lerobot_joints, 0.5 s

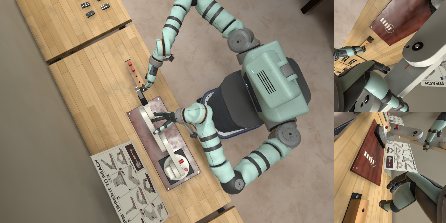R joints 67 86 -46 117 89 -45 -5, 581 -238 926, 51 -8 -86, 42 89 17, 32, tips 13 17 104, 18 62 105, 4 62 105. L joints 112 44 -62 105 77 -95 -35, 618 1 1116, 99 15 0, -9 62 78, 81, tips 13 10 103, 18 -89 104, 4 -90 105. Torso joints 141. Base. Camera 591 94 2055, -5 -14 -99, -94 34 0
{"right_j1.pos": 66.9, "right_j2.pos": 86.0, "right_j3.pos": -45.6, "right_j4.pos": 116.9, "right_j5.pos": 88.8, "right_j6.pos": -44.7, "right_j7.pos": -5.0, "right_grip.pos": 40, "right_thumb_x.pos": 13.2, "right_thumb_y.pos": 16.7, "right_thumb_z.pos": 104.3, "right_index_x.pos": 17.9, "right_index_y.pos": 61.8, "right_index_z.pos": 105.1, "right_middle_x.pos": 3.8, "right_middle_y.pos": 61.7, "right_middle_z.pos": 105.3, "left_j1.pos": 112.4, "left_j2.pos": 43.9, "left_j3.pos": -61.9, "left_j4.pos": 104.7, "left_j5.pos": 76.8, "left_j6.pos": -95.4, "left_j7.pos": -34.7, "left_grip.pos": 100, "left_thumb_x.pos": 12.7, "left_thumb_y.pos": 10.1, "left_thumb_z.pos": 103.0, "left_index_x.pos": 17.8, "left_index_y.pos": -89.0, "left_index_z.pos": 104.3, "left_middle_x.pos": 3.7, "left_middle_y.pos": -89.9, "left_middle_z.pos": 105.0, "t1.pos": 140.6, "forward.pos": 0.0, "left.pos": 0.0, "turn_left.pos": 0.0}

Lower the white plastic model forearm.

{"right_j1.pos": 70.8, "right_j2.pos": 84.5, "right_j3.pos": -47.6, "right_j4.pos": 102.4, "right_j5.pos": 111.6, "right_j6.pos": -55.7, "right_j7.pos": -12.3, "right_grip.pos": 41, "right_thumb_x.pos": 13.2, "right_thumb_y.pos": 16.5, "right_thumb_z.pos": 104.3, "right_index_x.pos": 17.9, "right_index_y.pos": 61.2, "right_index_z.pos": 105.1, "right_middle_x.pos": 3.8, "right_middle_y.pos": 61.9, "right_middle_z.pos": 105.4, "left_j1.pos": 112.4, "left_j2.pos": 43.9, "left_j3.pos": -61.9, "left_j4.pos": 104.5, "left_j5.pos": 76.8, "left_j6.pos": -95.3, "left_j7.pos": -34.8, "left_grip.pos": 100, "left_thumb_x.pos": 12.6, "left_thumb_y.pos": 10.2, "left_thumb_z.pos": 103.0, "left_index_x.pos": 17.7, "left_index_y.pos": -88.9, "left_index_z.pos": 104.4, "left_middle_x.pos": 3.8, "left_middle_y.pos": -89.4, "left_middle_z.pos": 105.8, "t1.pos": 140.6, "forward.pos": 0.0, "left.pos": 0.2, "turn_left.pos": 0.0}
